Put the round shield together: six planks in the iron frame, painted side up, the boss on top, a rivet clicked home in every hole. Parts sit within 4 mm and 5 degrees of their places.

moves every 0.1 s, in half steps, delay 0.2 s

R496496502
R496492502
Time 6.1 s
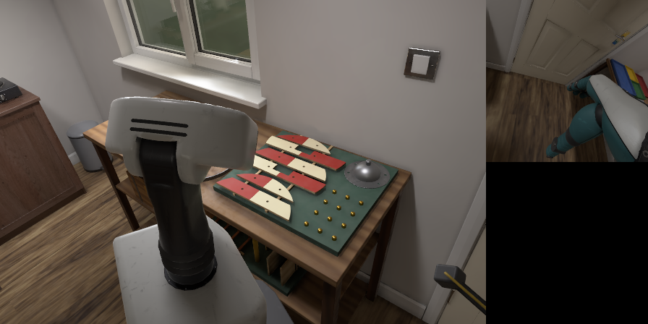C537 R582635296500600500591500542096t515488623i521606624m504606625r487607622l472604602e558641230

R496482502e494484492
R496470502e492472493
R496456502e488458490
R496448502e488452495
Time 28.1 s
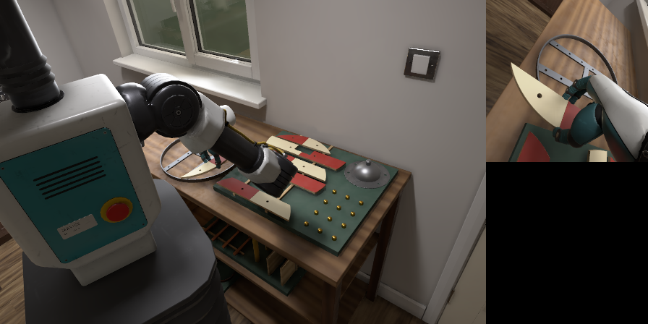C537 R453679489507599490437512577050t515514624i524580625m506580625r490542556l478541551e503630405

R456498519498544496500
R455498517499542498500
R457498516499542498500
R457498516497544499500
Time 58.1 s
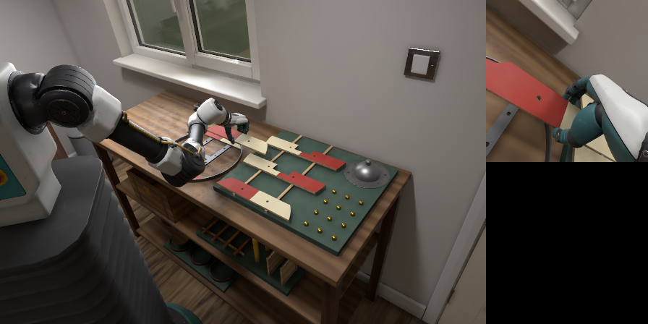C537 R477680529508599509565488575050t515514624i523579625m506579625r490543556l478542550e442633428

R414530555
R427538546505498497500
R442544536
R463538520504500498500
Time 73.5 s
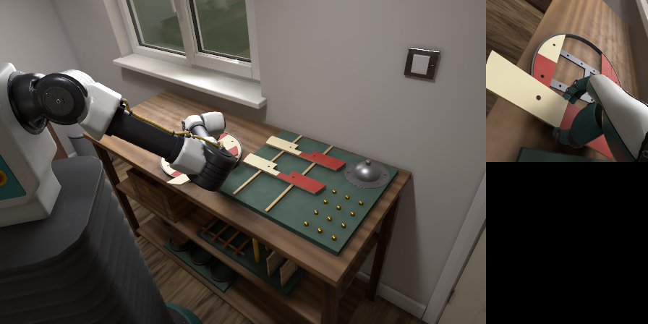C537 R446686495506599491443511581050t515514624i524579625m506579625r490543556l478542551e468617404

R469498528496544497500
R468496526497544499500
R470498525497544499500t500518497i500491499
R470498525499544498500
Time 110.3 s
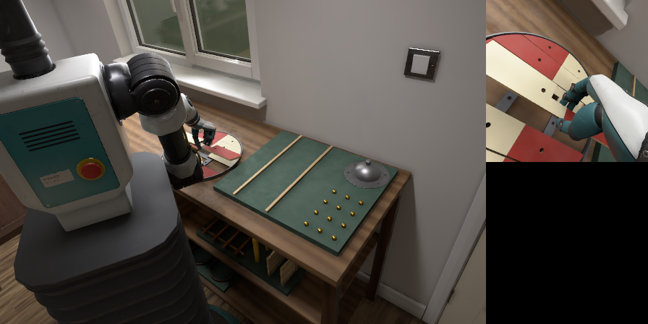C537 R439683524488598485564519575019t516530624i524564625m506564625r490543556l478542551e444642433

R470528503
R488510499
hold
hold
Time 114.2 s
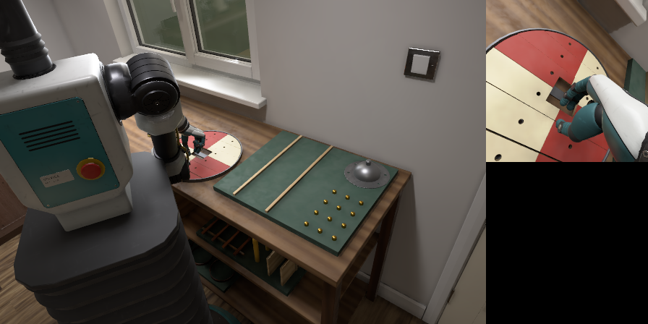C537 R429689525487598484565520574023t515529624i524566625m507566625r490540566l479539559e434640435

R499480498t499493502i500503501m500502501r500500502l500500502
Rr500500502l500500502
Ri501503501
Rr500500501l500500501
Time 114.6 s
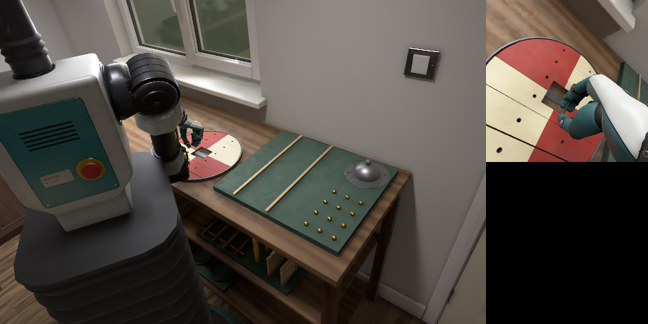C537 R429681525487598484565520574012t516536623i523563624m506563624r491540563l479539557e433639435

hold
B499499496
B497497484
B493495466
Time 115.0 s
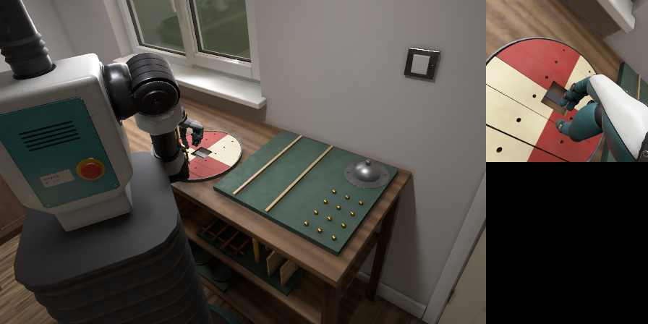C537 R430681525488598484565520573022t515528624i524566625m506566625r491540566l479539559e433639435

R503496496500500500500 B490492450
B487490439
B486489434
B486489432
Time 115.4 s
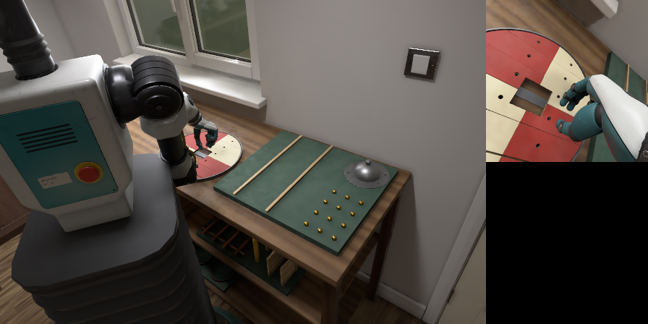C537 R448681519486598485572520566022t515528624i524566625m506566625r491540566l479539559e440640431

B487490436
B489492447
B492494461
B496497479
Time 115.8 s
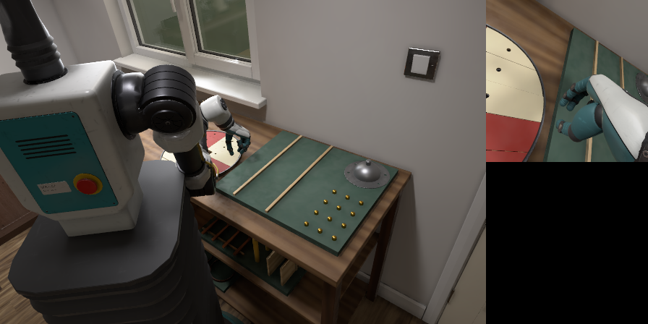C537 R479681504483598488584520551022t515528624i524566625m506566625r491540566l479539559e454639419

hold
hold
hold
hold
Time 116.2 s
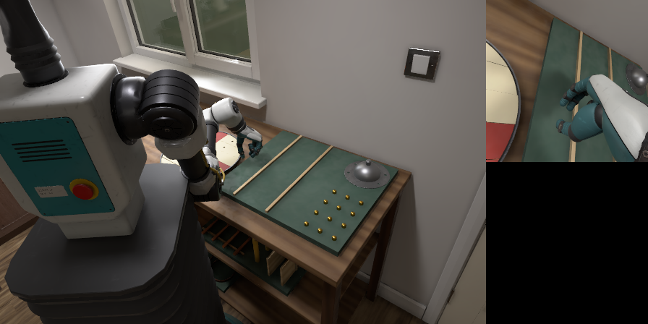C537 R486681499483598490586520546022t515528624i524566625m506566625r491540566l479539559e459639414

hold
hold
hold
hold
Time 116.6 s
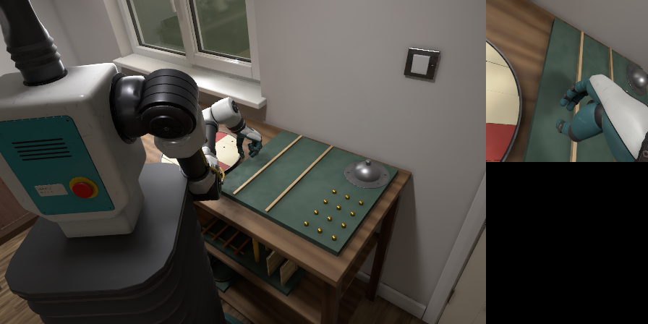C537 R486681500483598489586520546022t515528624i524566625m506566625r491540566l479539559e459639414

R501494497
R515480494502498499500
R536464490501496497500
R560458484503494496500
R579464478503492496500
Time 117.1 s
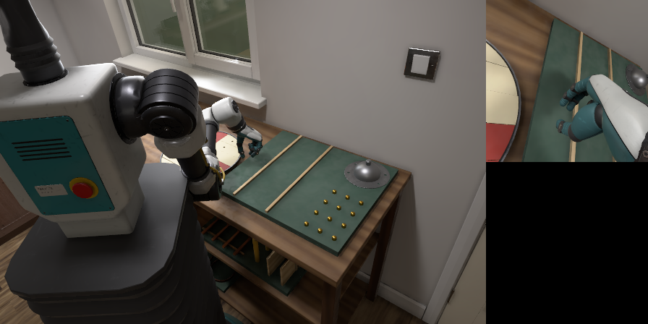C537 R487680499483598489586520547022t515528624i524566625m506566625r491540566l479539559e459640414

R597476473503490496500
R606484473503488496500
R612490472503488494500
R611494470503488494500
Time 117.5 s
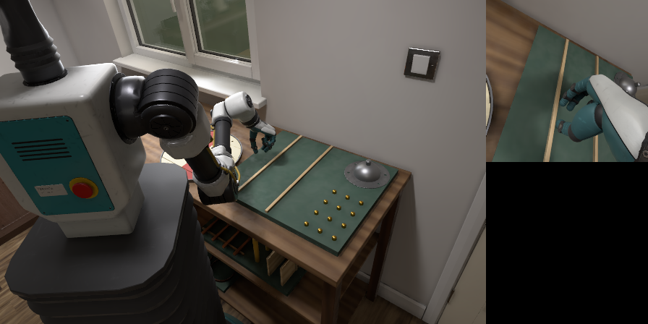C537 R501674496486598490584517551022t515528624i524566625m506566625r491540566l479539559e472640411

R611494470504488495500
R611494470504488495500
R611496470506488494500
R611496470506488494500
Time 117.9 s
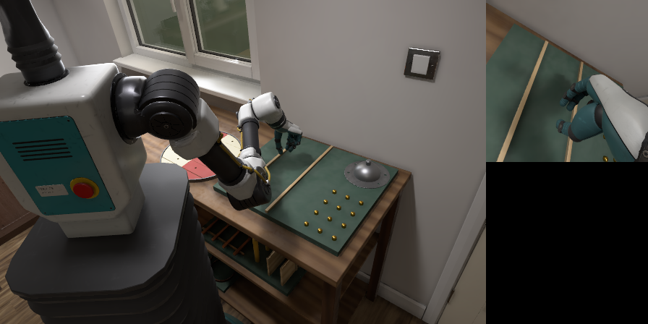C537 R523673491490599491580513559022t515528624i524566625m506566625r491540566l479539559e492637403

R613496469506488494500
R612496472504488495500
R612496472504488495500
R610494473506490494500
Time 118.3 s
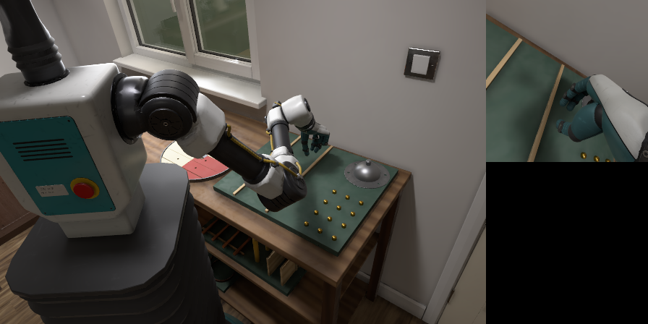C537 R545673486493600494575509565022t515528624i524566625m506566625r491540566l479539559e511629393

R611496470506490494500
R609496471506488494500
R603496472504488495500
R593494475504490495500
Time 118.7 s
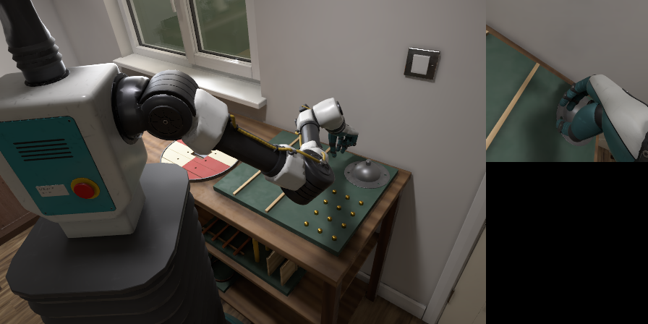C537 R565673481496600496571505570022t515528624i524566625m506566625r491540566l479539559e523618388

R574496481504492495500
R552496486
R526496493
R509494495
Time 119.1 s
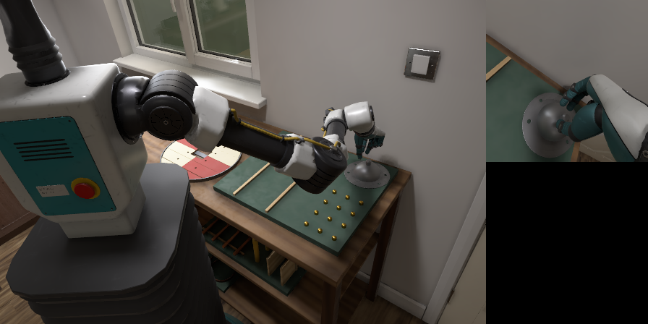C537 R586673476499600499565501576022t515528624i524566625m506566625r491540566l479539559e528611389

hold
hold
hold
hold
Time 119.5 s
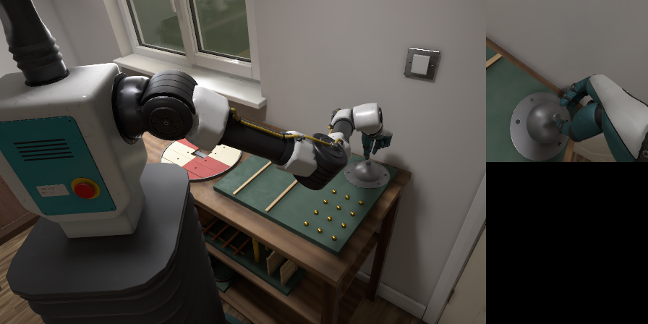C537 R590673475500600500564500577022t515528624i524566625m506566625r491540566l479539559e529610390

hold
R496496500
hold
R496496500
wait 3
R498508496500498500500
R500518496
R498528496
